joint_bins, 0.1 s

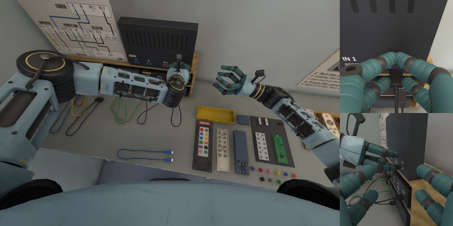R joints 15 53 -30 84 -20 54 161, 530 -206 1069, 43 90 9, 90 -44 0, 49, tips 19 -33 131, 19 33 131, -19 33 131, -19 -33 131. L joints 84 12 -112 95 7 -70 -163, 593 -46 1058, 92 -16 -36, -17 -99 0, 0, tips 19 4 129, 19 -6 130, -19 -15 130, -19 15 130. Torso joints 807. Base. Head 0 60. Camera 120 -2 1490, 49 0 -87, 0 -100 0

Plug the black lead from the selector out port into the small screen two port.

128 128 128 127 128 128 128 113 128 128 128 128 128 128 128 128 128 128 128 128 129 127 125 127 129 129 131 1 128 128 128 128 128 128 128 128 128 128 128 128 129 128 128 128 128 128
